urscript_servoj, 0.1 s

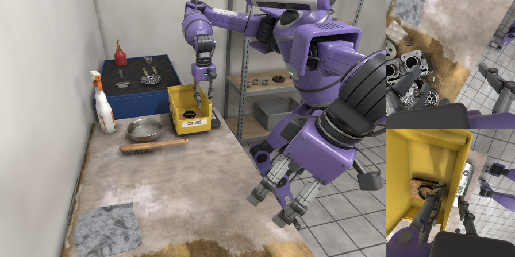R joints 129 57 -90 119 -82 77 -2, 482 -6 107, 0 0 -100, -100 0 0, 40. L joints 30 99 18 51 107 -101 -74, 505 666 231, 24 -29 -93, -76 -65 0, 128. Torso joints 352. Camera 733 973 592, -17 -83 -53, -98 22 -3
servoj([2.2438, 0.9944, -1.5732, 2.0763, -1.4356, 1.3363, -0.0282]) # right
rq_move(174) # right
servoj([0.5301, 1.7202, 0.3164, 0.8968, 1.8719, -1.7544, -1.2954]) # left
rq_move(0) # left
set_torso([0.352])

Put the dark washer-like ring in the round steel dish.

servoj([2.2432, 0.9944, -1.5731, 2.0758, -1.4343, 1.3364, -0.0293]) # right
rq_move(170) # right
